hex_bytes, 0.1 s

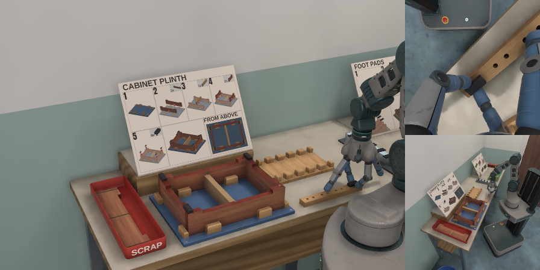R 490 865 1427, 0 100 0, -44 0 90, 12, tips 0 -16 157, 111 0 149, 0 15 157, -108 0 150. Base. Camera 885, 0 44 90, 100 1 0

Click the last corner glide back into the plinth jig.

8008007CD800800800FFF8008407DA81D8007EB8007A67CD7F58007F3800800800
